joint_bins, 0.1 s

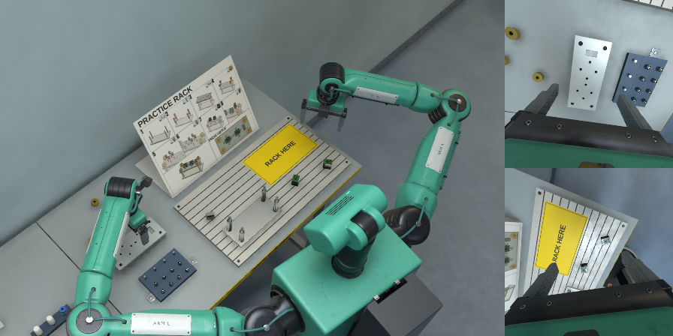R joints 117 61 -98 110 -73 100 -81, 513 -325 194, 1 0 -100, -76 -65 -1, 110. L joints 111 59 -105 104 -79 90 -37, 562 344 110, -1 -1 -100, -98 -17 1, 102. Torso joints 542. Base. Camera -269 593 1616, 44 -36 -82, -59 -81 4

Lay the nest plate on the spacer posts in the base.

128 128 128 128 128 128 128 255 124 129 127 129 125 124 128 236 128 128 128 128
